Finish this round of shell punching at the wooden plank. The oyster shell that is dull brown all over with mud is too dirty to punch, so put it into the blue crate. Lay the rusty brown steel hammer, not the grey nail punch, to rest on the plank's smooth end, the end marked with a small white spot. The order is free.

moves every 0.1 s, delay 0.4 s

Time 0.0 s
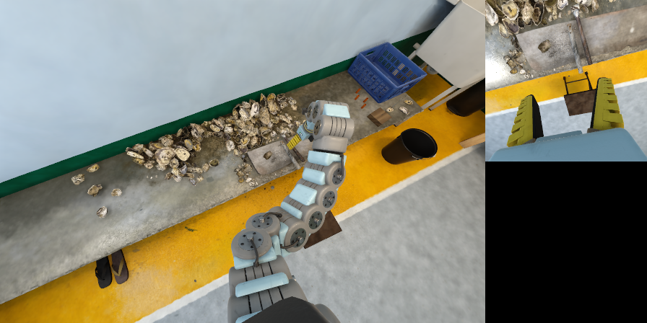C569 R567671347500600500591500541092e559614292

hold
B500497500
B500490500
B500481500
B500471500
B500461500
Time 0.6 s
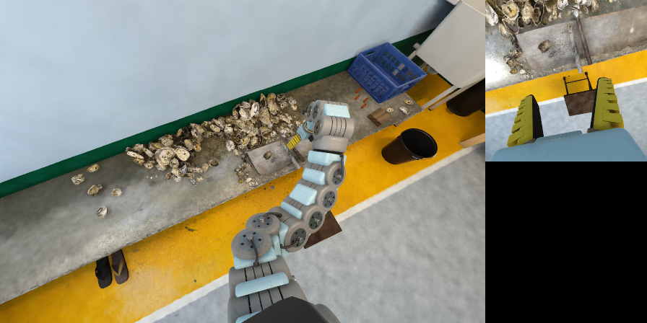C569 R567671347500600500591500541092e558614292

B500453500
B500447500
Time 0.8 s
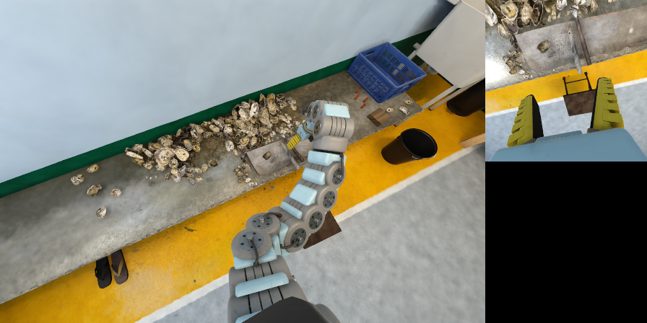C569 R567671347500600500591500541092e558614292

B500442500
B500437500
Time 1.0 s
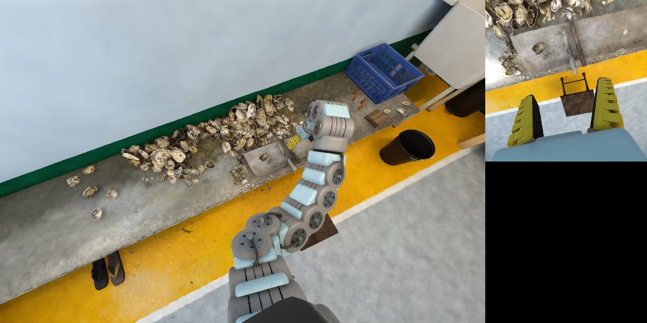C569 R567671347500600500591500541092e557614291

B500434500
B500433500
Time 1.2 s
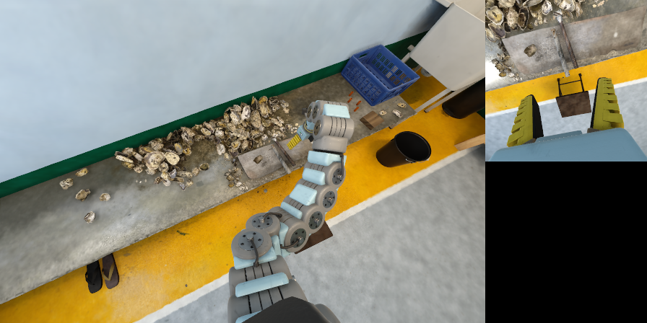C569 R567671347500600500591500541092e556614291

B500433500
B500435500
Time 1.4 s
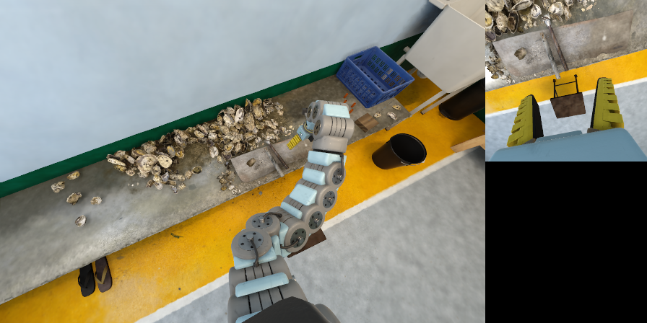C569 R567671347500600500591500541092e555614291

B500438500
B500442500
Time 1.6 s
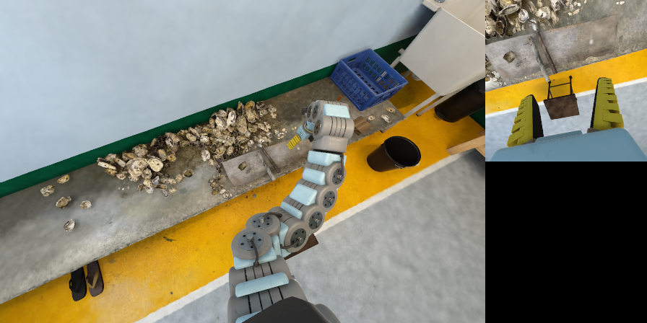C569 R567671347500600500591500541092e555614290

B500447499
B500454499
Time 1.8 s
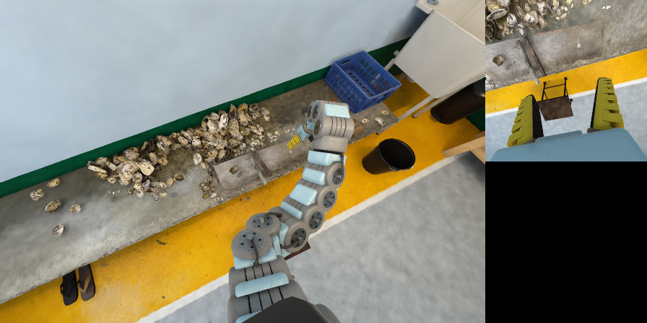C569 R567671347500600500591500541092e555614290

B501462500
B501470501
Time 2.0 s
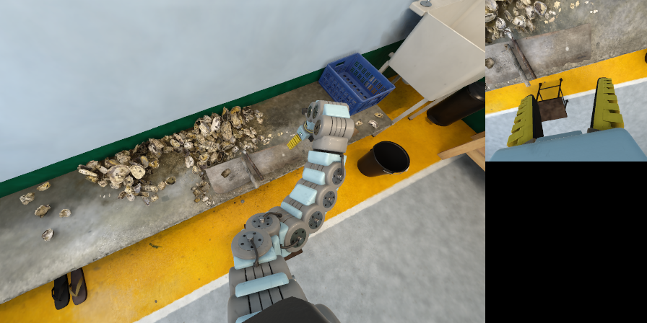C569 R567671347500600500591500541092e555614291

B499480500
B499490500
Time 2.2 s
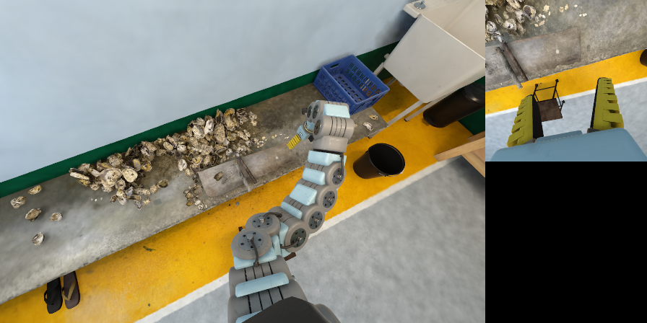C569 R567671347500600500591500541092e556614291

hold
hold
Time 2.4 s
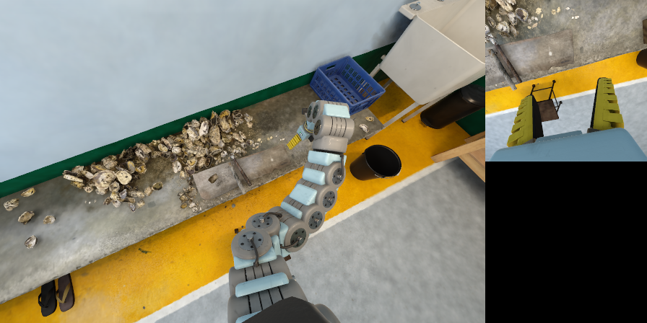C569 R567671347500600500591500541092e557614291

hold
hold
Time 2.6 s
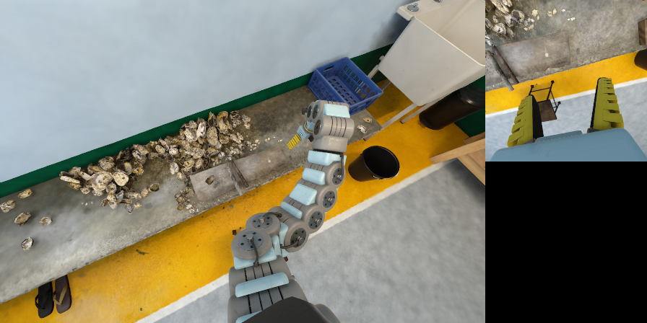C569 R568671347500600500591500541092e558614292

hold
hold
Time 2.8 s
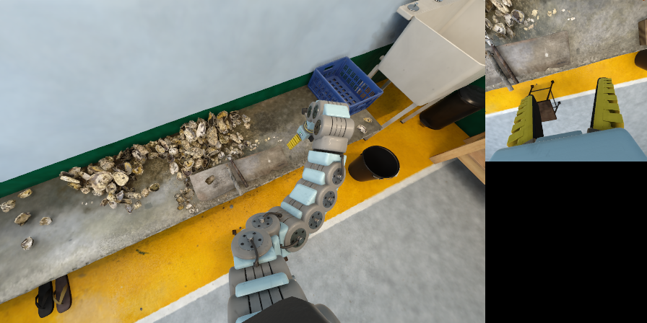C569 R567671347500600500591500541092e559614292

hold
R485504498500500500493
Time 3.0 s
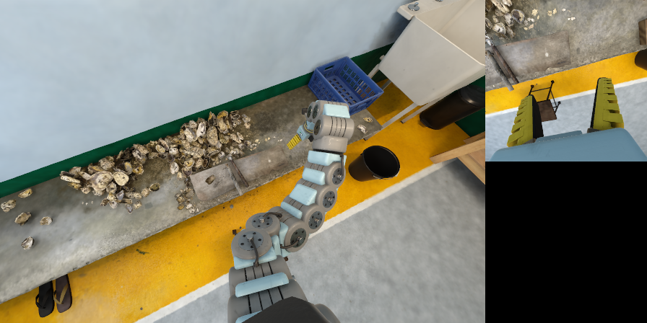C569 R567671347500600500591500541092e558614292

R468508497500499500482
R458511495
R455511496500498500487
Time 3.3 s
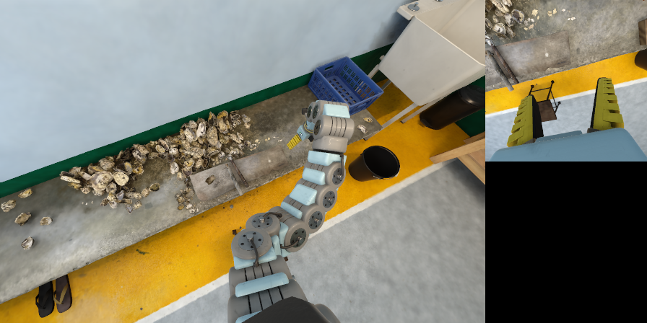C569 R567671347500600500591500541092e558614292

R453511496
R451511496500498501487
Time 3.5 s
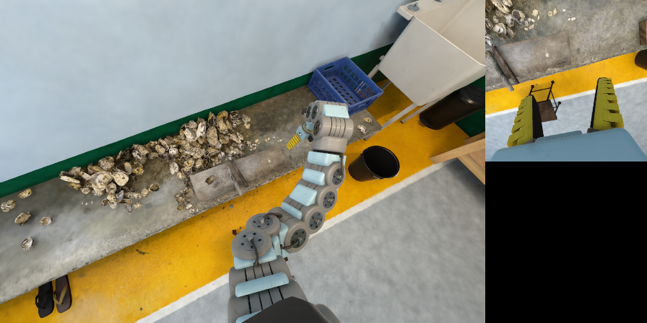C569 R565672347500600500591500541090e558615291

R451511497
R452512497499498501487
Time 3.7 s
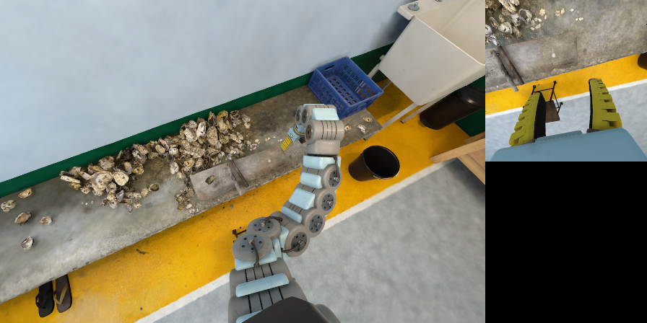C569 R556674346501600500591499542074e556617290

R453513496499498501500
R453512496500498501491
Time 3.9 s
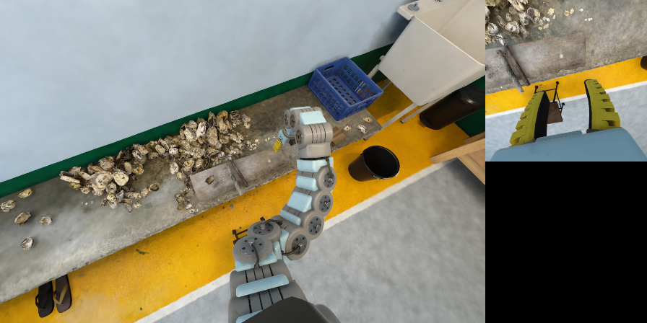C569 R545677345501600500590499543064e553620290

R452511497500498501500
R452510499500498501500
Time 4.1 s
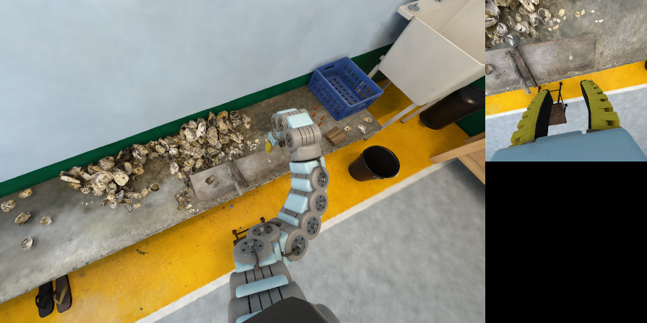C569 R535679344501600500590499544053e549622290

R454510499500498501500e472507506
R459510497e477499504
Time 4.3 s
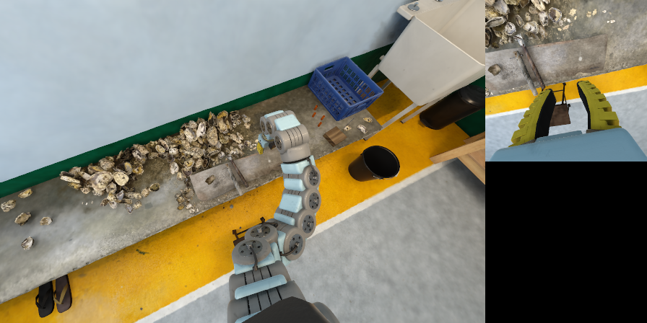C569 R524682343501600499589499546042e544625291

R467508497500499500500e480500503
R474506498e483504502
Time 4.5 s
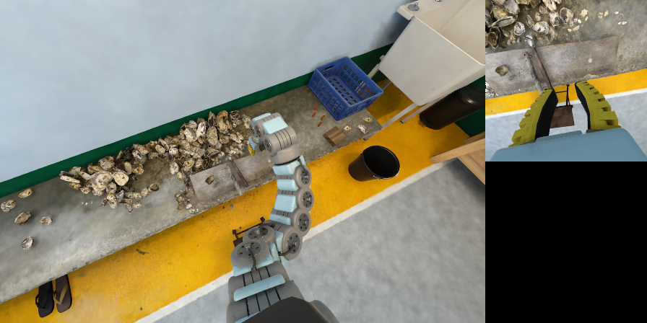C569 R514684343501600499588500547036e538628293

R485504500e490503501
R495502500
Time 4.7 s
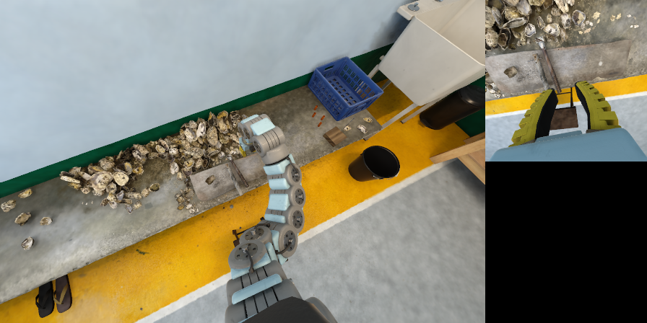C569 R503687342500600499587500549036e531630294

hold
hold
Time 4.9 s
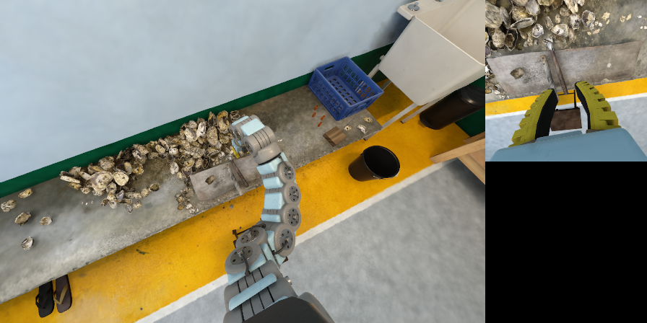C569 R496689342500600499587500549036e526630295

hold
R500504500e501504499
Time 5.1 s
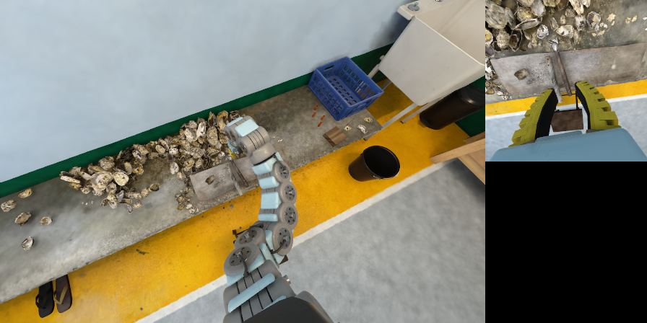C569 R492690342500600499587500549036e524631296

R500510500e501510499
R500517499e500516499
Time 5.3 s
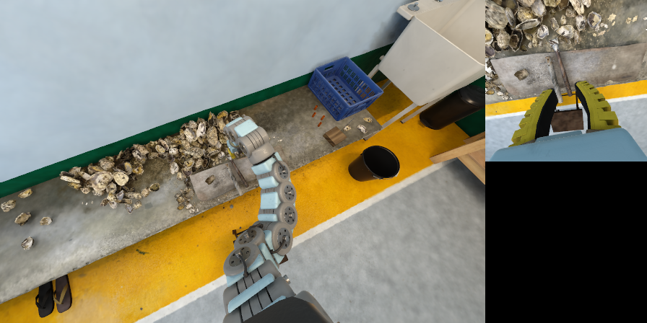C569 R492690342500600499587500549036e524631296

R500522500e500520499
R500523500e500521499
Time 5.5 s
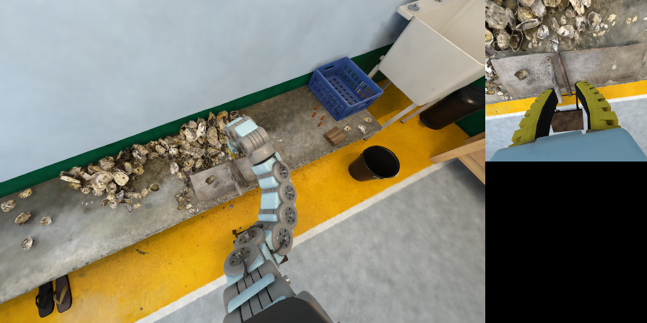C569 R492690342500600499587500549036e524631296

R500520500e501519499
R500518500e501518499
